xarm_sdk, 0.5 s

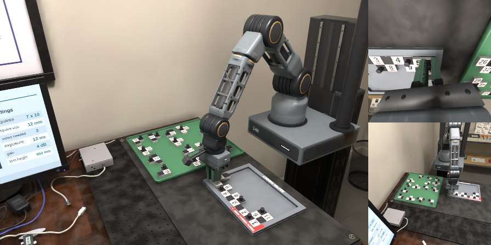R 490 116 819, 0 1 -100, 19 -98 -1, 11. Base. Camera 936 817 1441, -39 -80 -45, -89 46 -4
arm.set_servo_cartesian([490.0, 115.6, 818.9, -179.5, -0.3, 10.9])
arm.set_gripper_position(96)
base.move(0.0, 0.0, 0.0)

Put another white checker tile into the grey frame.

arm.set_servo_cartesian([492.1, 114.9, 810.8, -179.8, 0.1, 10.9])
arm.set_gripper_position(232)
